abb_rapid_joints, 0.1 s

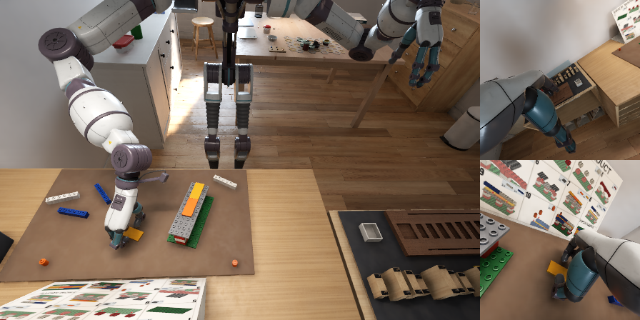R joints 76 49 -84 88 29 -60 81, 801 -332 20, 5 -2 -100, 92 -39 6, 19, tips 24 31 133, 25 86 135, 9 54 93. L joints 9 60 45 127 71 -100 14, 455 544 412, 0 0 -100, -100 0 0, 119, tips 21 13 152, 30 -130 154, 6 -130 154. Torso joints 529. Base. Camera 1140 -51 748, -66 9 -74, 6 100 6
T_ROB_R: MoveAbsJ [75.7,48.8,-83.9,87.6,28.7,-60.2,81.2], vmax, fine, tool0;
T_ROB_R: g_MoveTo 18.8;
T_ROB_R: Set_thumb [23.8,30.9,133.5];
T_ROB_R: Set_index [25.4,86.0,135.1];
T_ROB_R: Set_middle [8.6,54.3,92.7];
T_ROB_L: MoveAbsJ [8.7,59.6,44.9,127.1,71.0,-100.4,13.8], vmax, fine, tool0;
T_ROB_L: g_MoveTo 119.0;
T_ROB_L: Set_thumb [21.4,13.5,151.9];
T_ROB_L: Set_index [29.9,-129.6,153.6];
T_ROB_L: Set_middle [5.7,-130.1,154.5];
Set_torso [529.3];
Set_base [0.0,0.0,0.0];

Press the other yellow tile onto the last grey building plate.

T_ROB_R: MoveAbsJ [75.1,48.4,-83.9,86.8,28.2,-59.7,81.4], vmax, fine, tool0;
T_ROB_R: g_MoveTo 19.2;
T_ROB_R: Set_thumb [23.8,30.5,134.3];
T_ROB_R: Set_index [25.4,86.1,135.1];
T_ROB_R: Set_middle [8.6,54.2,92.7];
Set_base [0.1,0.0,0.0];
